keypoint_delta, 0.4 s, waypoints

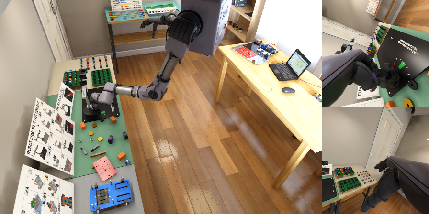R -95 701 1530, -50 86 -6, -72 -38 58, 96, tips 15 -12 123, 26 105 124, 5 106 125, -16 106 122, -40 102 103. L -431 1004 1071, -52 86 1, 26 16 -95, 15, tips 15 -31 124, 22 -62 125, 5 -60 125, -12 -43 56, -28 -40 51. Base. Camera 1947, 0 69 73, 100 0 0

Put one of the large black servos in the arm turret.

R500501500501500502501499501 L499510501498498510505504484t503478492i499511496m500510495r500501501l500501500 B500500500
